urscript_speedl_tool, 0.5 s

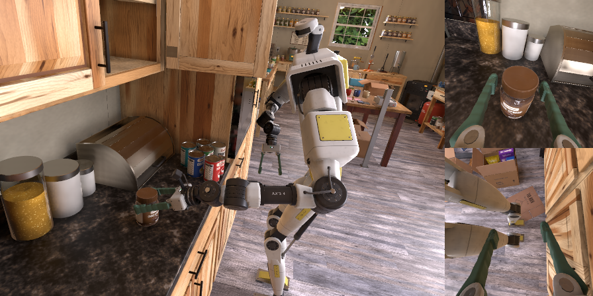R 338 750 1395, 1 85 -53, -100 4 5, 99. L -210 590 820, -91 34 23, 24 0 97, 99. Camera 1590, 4 41 91, 100 -9 0

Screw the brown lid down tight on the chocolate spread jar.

speedl(in_tool([0.000, 0.000, 0.000, 0.00, 0.00, 0.00]), a=5) # right
rq_move(50) # right
speedl(in_tool([-0.060, 0.000, 0.031, 0.00, 0.16, 0.00]), a=5) # left
rq_move(52) # left
